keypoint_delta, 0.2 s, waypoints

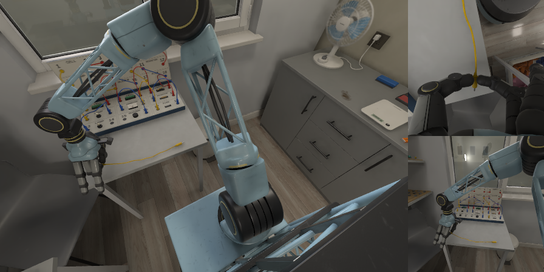R -426 638 328, 3 100 -7, 12 -8 -99, 4, tips 0 -16 158, 30 116 164, 0 11 160, -30 113 166. Base. Camera 693, 0 80 60, 100 0 0

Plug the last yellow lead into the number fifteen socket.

R453472485510500490494501500t500506498i500492505m500492496r500499500 B500500500
